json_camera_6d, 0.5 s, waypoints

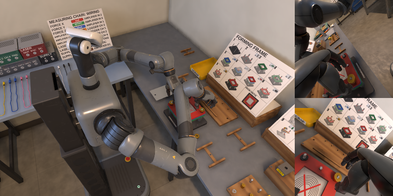R 303 36 1122, 3 67 74, 91 -33 26, 49, tips 17 14 124, 27 79 125, 6 80 125, -16 80 121. L 140 -3 1161, 4 67 74, -49 -64 60, 49, tips 17 -14 123, 27 -80 124, 6 -80 124, -16 -80 121. Base. Camera 1014, -3 -67 -74
{"right": {"position": [0.303, 0.036, 1.122], "rotation": [-0.418, -0.663, 0.621, 0.908, -0.325, 0.265], "gripper": 0.049, "thumb": [0.017, 0.014, 0.124], "index": [0.027, 0.079, 0.125], "middle": [0.006, 0.080, 0.125], "ring": [-0.016, 0.080, 0.121]}, "left": {"position": [0.140, -0.003, 1.161], "rotation": [-0.873, 0.384, -0.301, -0.486, -0.637, 0.598], "gripper": 0.049, "thumb": [0.017, -0.014, 0.123], "index": [0.027, -0.080, 0.124], "middle": [0.006, -0.080, 0.124], "ring": [-0.016, -0.080, 0.121]}, "base": [0.000, 0.000, 0.000]}

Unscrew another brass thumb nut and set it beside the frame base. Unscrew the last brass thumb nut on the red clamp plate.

{"right": {"position": [0.304, 0.046, 1.133], "rotation": [-0.421, -0.661, 0.621, 0.907, -0.326, 0.267], "gripper": 0.041, "thumb": [0.017, 0.019, 0.123], "index": [0.026, 0.075, 0.124], "middle": [0.006, 0.076, 0.124], "ring": [-0.015, 0.075, 0.121]}, "left": {"position": [0.139, 0.009, 1.173], "rotation": [-0.874, 0.379, -0.303, -0.484, -0.638, 0.599], "gripper": 0.040, "thumb": [0.017, -0.019, 0.123], "index": [0.027, -0.075, 0.124], "middle": [0.006, -0.075, 0.124], "ring": [-0.016, -0.075, 0.121]}, "base": [0.000, 0.000, 0.000]}
